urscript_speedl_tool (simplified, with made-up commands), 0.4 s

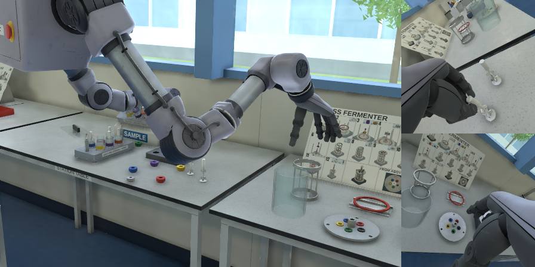R 299 322 1116, 0 100 0, 84 0 54, 96, tips 15 -12 123, 26 105 124, 5 106 125, -16 106 122, -40 102 103. L -24 539 1619, 8 100 -2, -96 8 25, 7, tips 15 -36 125, 22 -61 125, 5 -57 125, -11 -40 66, -27 -38 59. Base. Camera 1425, 1 27 96, 100 -3 0

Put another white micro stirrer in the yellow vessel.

right: speedl(in_tool([0.000, 0.000, 0.000, 0.00, 0.00, 0.00]), a=5)
right: rq_move(0)
right: set_thumb([0.000, 0.000, 0.000])
right: set_index([0.000, 0.000, 0.000])
right: set_middle([0.000, 0.000, 0.000])
right: set_ring([0.000, 0.000, 0.000])
right: set_little([0.000, 0.000, 0.000])
left: speedl(in_tool([0.000, -0.001, -0.004, 0.00, 0.00, 0.00]), a=5)
left: rq_move(255)
left: set_thumb([0.001, -0.010, -0.004])
left: set_index([0.000, 0.002, -0.001])
left: set_middle([0.000, 0.004, -0.003])
left: set_ring([0.000, 0.000, 0.000])
left: set_little([0.000, 0.000, 0.000])
set_base([0.000, 0.000, 0.000])
